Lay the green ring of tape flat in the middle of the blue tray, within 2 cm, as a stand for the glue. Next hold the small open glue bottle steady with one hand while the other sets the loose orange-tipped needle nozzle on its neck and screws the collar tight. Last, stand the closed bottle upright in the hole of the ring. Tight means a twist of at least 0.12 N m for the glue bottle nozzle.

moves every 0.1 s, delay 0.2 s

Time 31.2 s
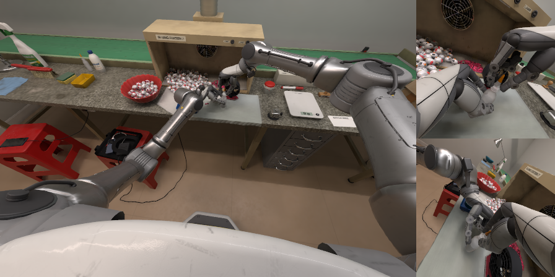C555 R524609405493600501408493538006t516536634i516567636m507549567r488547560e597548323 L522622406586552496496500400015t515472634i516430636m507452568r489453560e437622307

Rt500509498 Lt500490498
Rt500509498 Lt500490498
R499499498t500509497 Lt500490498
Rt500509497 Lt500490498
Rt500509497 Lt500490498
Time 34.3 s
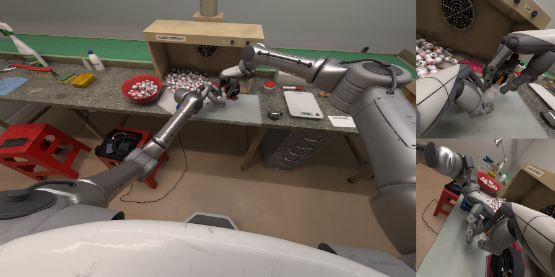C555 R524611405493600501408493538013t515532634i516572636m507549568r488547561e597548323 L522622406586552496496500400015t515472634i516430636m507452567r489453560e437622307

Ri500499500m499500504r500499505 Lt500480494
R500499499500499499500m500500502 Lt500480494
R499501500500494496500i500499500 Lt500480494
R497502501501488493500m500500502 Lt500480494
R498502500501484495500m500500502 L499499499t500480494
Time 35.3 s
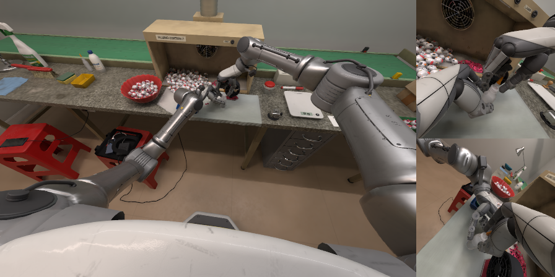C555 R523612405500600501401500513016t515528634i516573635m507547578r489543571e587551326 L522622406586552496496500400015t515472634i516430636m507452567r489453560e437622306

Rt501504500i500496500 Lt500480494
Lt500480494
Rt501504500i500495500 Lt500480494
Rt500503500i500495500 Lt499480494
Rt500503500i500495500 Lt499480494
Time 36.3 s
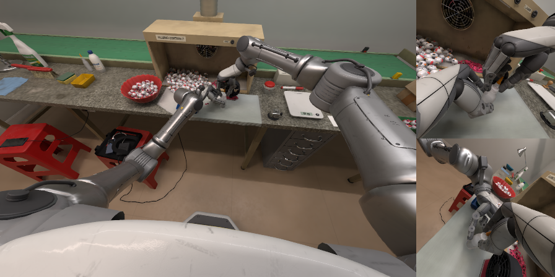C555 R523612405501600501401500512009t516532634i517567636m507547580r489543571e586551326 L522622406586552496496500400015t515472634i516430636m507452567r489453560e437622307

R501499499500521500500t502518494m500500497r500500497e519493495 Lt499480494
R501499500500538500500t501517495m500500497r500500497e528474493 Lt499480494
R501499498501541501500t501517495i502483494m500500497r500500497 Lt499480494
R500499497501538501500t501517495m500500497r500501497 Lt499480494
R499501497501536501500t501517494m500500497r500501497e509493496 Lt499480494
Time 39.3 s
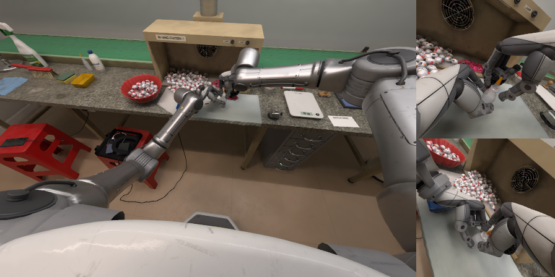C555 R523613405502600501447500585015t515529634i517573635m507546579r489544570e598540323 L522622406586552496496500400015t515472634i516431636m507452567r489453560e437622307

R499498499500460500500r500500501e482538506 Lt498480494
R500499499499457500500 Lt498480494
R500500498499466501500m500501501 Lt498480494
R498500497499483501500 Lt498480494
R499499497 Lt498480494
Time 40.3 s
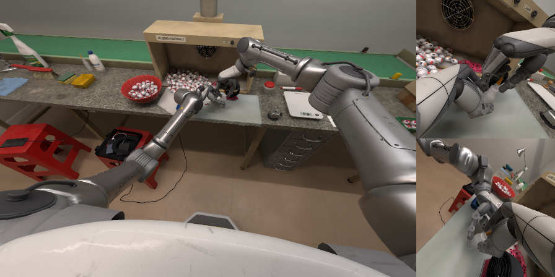C555 R523613405500600501401500513017t515528634i517574635m507547580r489544571e586552326 L522623406586552496496500400015t515472634i516430636m507452567r489453560e437622306

Rt501505500i501493500 Lt498480494
Lt498480494
Rt500501499i500497499 Lt498480494i504520493
Rt501508498i501491497m500500499r500500499 Lt498480494
Rt501515495i502485494m500500496r500500497 Lt498480494
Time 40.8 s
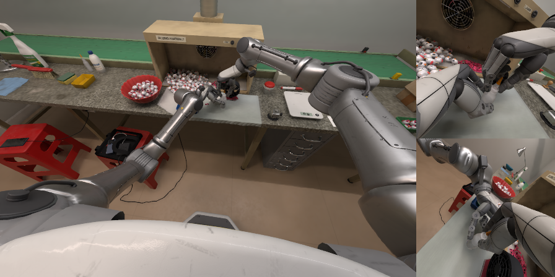C555 R523613405500600501401500513009t516533635i517567636m507547580r489544571e586552326 L522623406586552496496500400015t515472634i516430636m507452567r489453560e437622306

Rt502520493i503481493 Lt497480494
R501498499500512499500t502519494i503482494m500500497r500500497 Lt498480494
R501498499500531499500t502519494m500500497r500500497 Lt498480494
R501499499501541500500t501518494m500500497r500500497 Lt498480494
R501499498501542501500t502519494m500500497r500500497 Lt498480495i502520493
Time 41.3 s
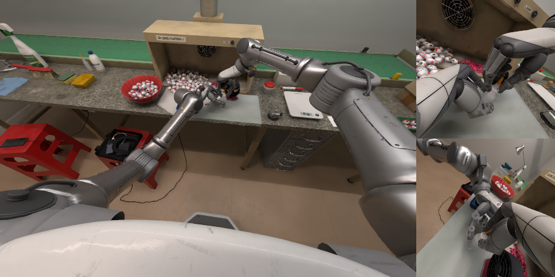C555 R523613405501600501402501520006t516534634i517565635m507548577r489544568e588551326 L522623406586551496496500400015t515472634i518430636m507452567r489453560e438622306

R499500497501541501500t502519494m500500497r500501497e515497494 Lt498480495e501500502
R499500497501543501500t502519494m500500497r500501497e508520497 Lt498480495
R499500498502547501500t502519494m500500497r500501497 Lt498480494
R500499499502549501500t501519494m500500497 Lt498479495
R499499499501549500500t501518494m500500497r500501498 Lt499479494i502519494
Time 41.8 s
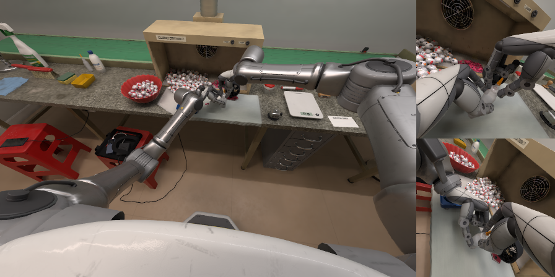C555 R523612405501600500443501582007t516534634i517565636m507548572r489545563e600547322 L522622406586551496496500400015t515472634i517431636m507452567r489453560e437622307

R499500500501550500500t501518494m500501497 Lt499479494
R499499500501546499500t501518494r500501499 Lt499479494
R500499499500529499500t501518494 Lt499479494
R500499498500511499500t501519494 Lt499480494
Rt501518494 Lt499480494
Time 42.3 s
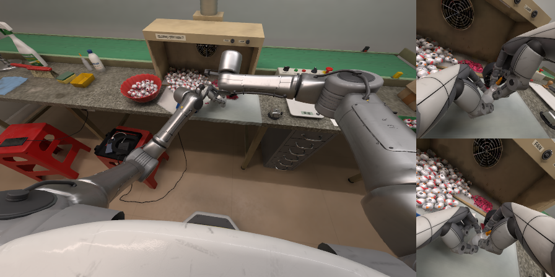C555 R523612405499600501529499596007t516534634i517565636m507549568r489546560e589555325 L522621406586552496496500400015t515472634i517431636m507452567r489453560e437622307

Rt501518494i503482493 Lt499480494
R500499499500500499500t501514496i502486495 Lt499480494
Rt500505499i500495499 Lt499480494
Rt500499500i500501500 Lt499480495
Lt499480495
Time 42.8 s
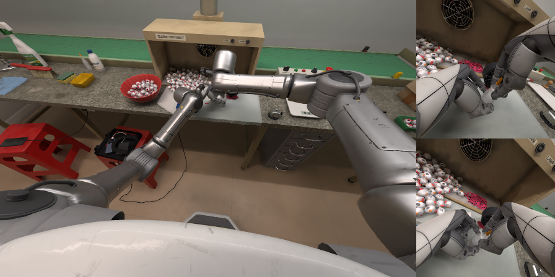C555 R523612405500600501538499593007t516534634i517565635m507549567r489546560e586555326 L522621406586552496496500400015t515472634i517431636m507452567r489453560e437622307

Ri500501500 Lt499480495
Rt500499500 Lt499479494
Rt500497500i500503500 Lt499479494
Rt499494500i499507500m500498503r500499503 Lt499479494
Rt499496500m500499505r500498506 Lt499479494
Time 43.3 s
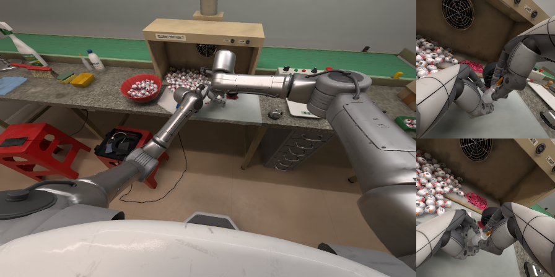C555 R523612405500600501538499593010t516532634i517568636m507549567r489546560e585555326 L522621406586551496496500400015t515472634i517431636m507452567r489453560e437622307

Rt500499500i500503500m500499509r500498508 Lt499479494
Rr500498507 Lt499479494
Rm500500503r500499505 Lt499479494
R500499499500497500500m499500502e500497500 Lt499479494
R500499499500480500500m499500502e515495496 Lt499479494
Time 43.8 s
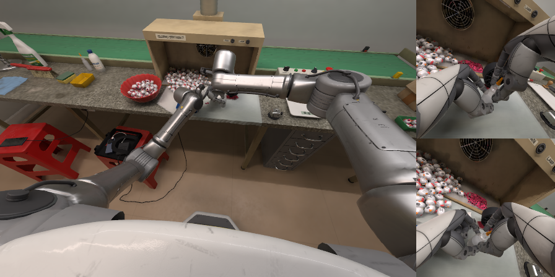C555 R523612405500600501538499593017t515528634i516574636m507547576r489544568e585555326 L522621406586551496496500400015t515472634i517431636m507452567r489453560e437622307

R500498499500461500500r500500501 Lt499479494
R502499498500453500500m500500502 Lt499479494
R502498499500451500500m500500502e525491492 Lt499479494
R500498499500451501500m500500502 Lt499479494
R500497499500453501500 Lt499479494
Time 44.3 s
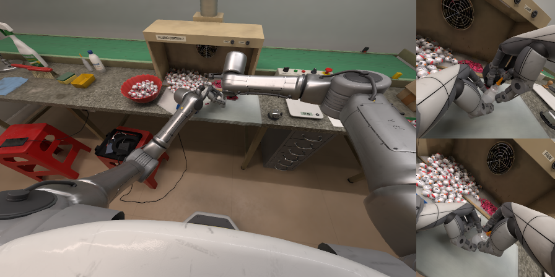C555 R523613405502600501492499600016t515528634i517574636m506547578r489543571e595554323 L522622406586552496496500400015t515472634i517431636m507452567r489453560e437622306

R501498499500455501500 Lt499479494
R501498500500458501500 Lt499479494
R499497500499458501500 Lt499479494
R499497500499455500500 Lt499479494
R497498498499462501500 Lt499479494
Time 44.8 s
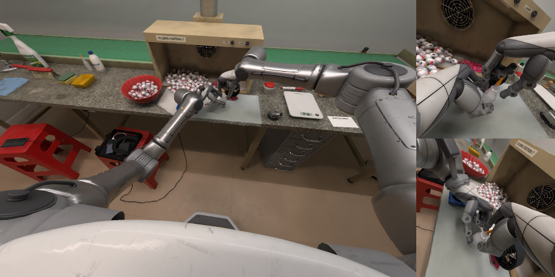C555 R524614405502600501420500560016t515528634i517574636m507547580r489543571e598549322 L522623406586552496496500400015t515472634i517431636m507452567r489453560e437622306

R497499497499479501500 Lt499479494
Lt499480494
R500498497 Lt499480494
Rt501503500i500495500 Lt499479494
Rt501505500i500493500 Lt499480494
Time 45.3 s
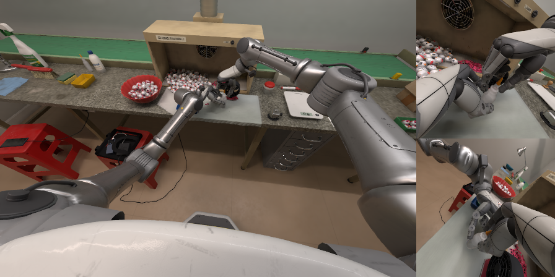C555 R523613405500600501401500513016t515528634i517574636m507547580r489543571e586553326 L522623406586551496496500400015t515472634i517431636m507452567r489453560e438622306

R500499499 Lt499480494
Rt500504500i500493499 Lt499480494
Rt500501500i500496499 Lt499480494
Rt500509498i501489497m500500499r500500498 Lt499480494
Rt502516495i503484495m500500496r500500497 Lt499480494
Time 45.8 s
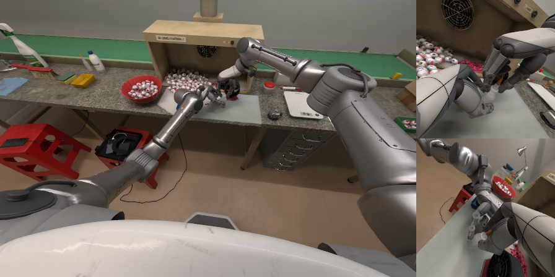C555 R523613405501600501401500513009t516532634i517568636m507547580r489543571e586553326 L522623406586552496496500400015t515472634i517430636m507452567r489453560e437622306

Rt502519493i503481493r500500497 Lt499480494
R500499499501509500500t501516495i502485495m500500497r500500497 Lt499480494
R501499499501527500500t501513496i502486495m500500497r500500497 Lt499480495
R502498498501540500500t501515496i503484495m500500497r500500497e532486492 Lt499480494
R501498497501543501500t501517495i503483494m500500497r500500497 Lt499480494i503520493
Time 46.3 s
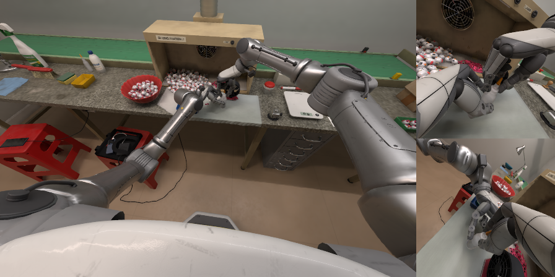C555 R523613405501600501402501518007t516534634i517566635m507547576r489543568e588553326 L522623406586551496496500400015t515472634i517430636m507452567r489453560e438622306

R499500497501542501500t502519494i503481493m500500497r500501497e515499495 Lt499480494
R498500497501544501500t501519494m500500497r500501497e508524495 Lt499480494
R499500498501547501500t502519494m500500497 Lt499480495
R500499499501549501500t502519494m500500497r500501498 Lt499479495
R499499499501549500500t502519494m500501497 Lt499479495i503518494
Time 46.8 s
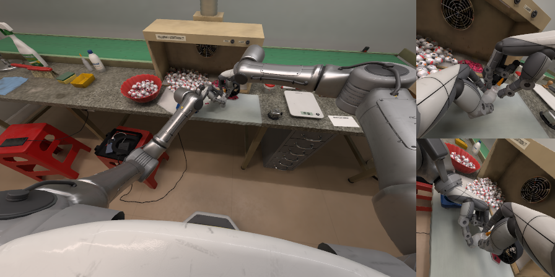C555 R524612405501600500442501582007t516534634i517565635m507547572r489544563e600551322 L522622406586552496496500400015t515473634i517431635m507452567r489453560e437622307

R498499499501549499500t502519494r500501499 Lt499479494
R499499499501548499500t501519494i502483494r500502499 Lt499479494
R499499499501532499500t502519494 Lt499479494
R500499499501513499500t502519494 Lt500480495
Rt502520494 Lt500480495
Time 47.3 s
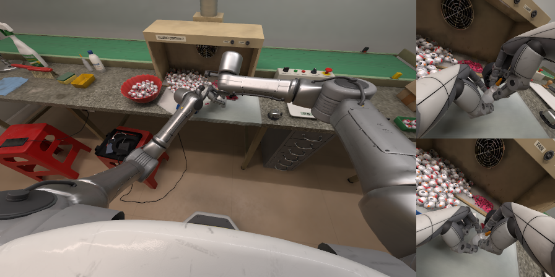C555 R523613405499600500527500596007t516533634i518564635m507548568r489546561e588559325 L522622406586552496495500400015t515472634i518431636m507452567r489453560e437622307

Rt502520493 Lt500480495
Rt501516495i502486495 Lt500479495
Rt501506499i501495499 Lt500479495
Rt500499500i500501500 Lt500479494
R501499498 Lt500479494
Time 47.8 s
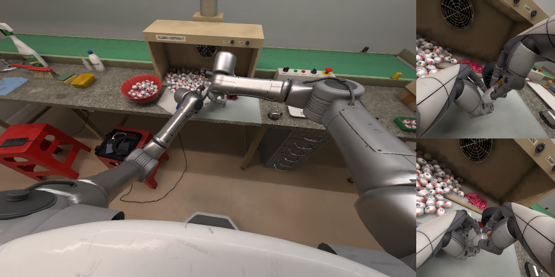C555 R523613405500600501538499593007t516533634i517564635m507548568r489547560e585560325 L523622406586551496495500400015t515472634i518431636m507452567r489453560e437622307

Rt500499500i499501500 Lt500479494
Ri499501500 Lt500479494
Rt500498500i500502500 Lt500479494
Rt499494499i499507499m500500502r500499503 Lt501479494
Rt499492499i500512499m500497505r500499505 Lt501479494
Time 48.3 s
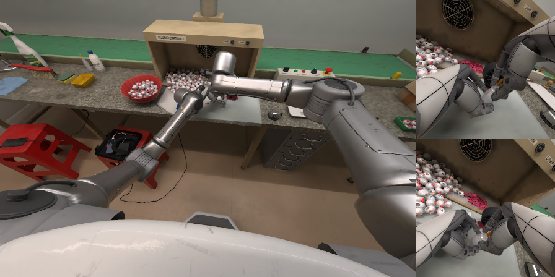C555 R523613405500600501538499592011t515531635i517567636m507548568r489547560e585560325 L522622406586552496496500400015t515472634i518431636m507452567r489453560e437622306

Rt499493500i499511500m500500506r500499506 Lt501479494
Ri500506500m500500507r500499506 Lt501479494
Rt500499500m500500507r500499505 Lt501479494
R500497499i500499500r500498504 Lt501479494
R500485499500496500500m500500503 Lt501479494
